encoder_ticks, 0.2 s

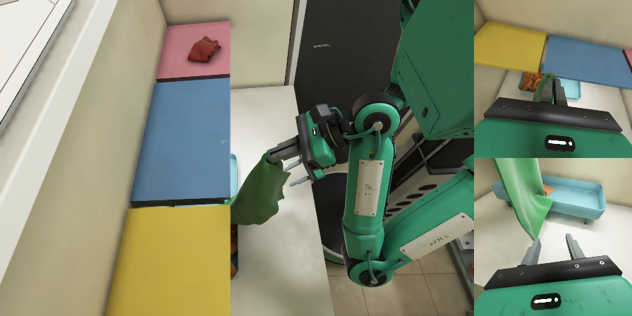R joints -16 -1 -41 101 -52 -36 34, 438 56 140, 86 22 -45, 34 -92 21, 52. L joints 38 22 -24 141 13 -115 36, 531 193 551, 82 0 -57, 0 -100 0, 4. Torso joints 886. Base. Camera 580 471 1027, 6 -50 -86, -100 2 -8
1867,2037,1582,3199,1459,1637,2431,52,2476,2293,1770,3657,2191,735,2454,4,886,0,0,2048

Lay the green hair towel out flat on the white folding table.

1852,1977,1588,3130,1325,1669,2503,52,2475,2293,1771,3657,2192,736,2453,0,886,0,0,2048
